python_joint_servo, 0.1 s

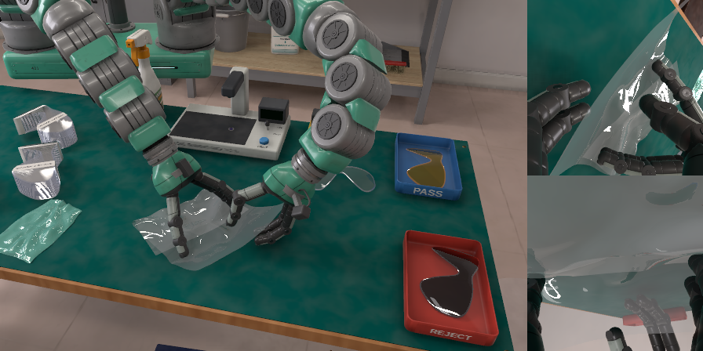R joints 4 23 -27 10 40 10 -117, 730 316 21, 33 52 -79, -80 60 6, 126, tips 0 -75 146, 12 74 147, -12 74 147. L joints 30 27 0 4 36 33 67, 767 386 48, 7 -64 -77, 8 -76 64, 45, tips 0 31 146, 12 -30 147, -12 -31 147. Camera 1374 394 621, -80 3 -60, 3 100 1
right.servo_j([0.061, 0.404, -0.465, 0.172, 0.699, 0.172, -2.051])
right.gripper.move(0.126)
right.move_thumb(0.000, -0.075, 0.146)
right.move_index(0.012, 0.074, 0.147)
right.move_middle(-0.012, 0.074, 0.147)
left.servo_j([0.519, 0.472, 0.000, 0.074, 0.636, 0.572, 1.161])
left.gripper.move(0.045)
left.move_thumb(0.000, 0.031, 0.146)
left.move_index(0.012, -0.030, 0.147)
left.move_middle(-0.012, -0.031, 0.147)

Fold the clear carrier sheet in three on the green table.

right.servo_j([0.044, 0.407, -0.457, 0.174, 0.682, 0.166, -2.044])
right.move_thumb(0.000, -0.076, 0.145)
right.move_index(0.012, 0.075, 0.147)
left.servo_j([0.519, 0.472, 0.000, 0.073, 0.637, 0.572, 1.162])
left.move_thumb(0.000, 0.032, 0.146)
left.move_index(0.012, -0.031, 0.147)
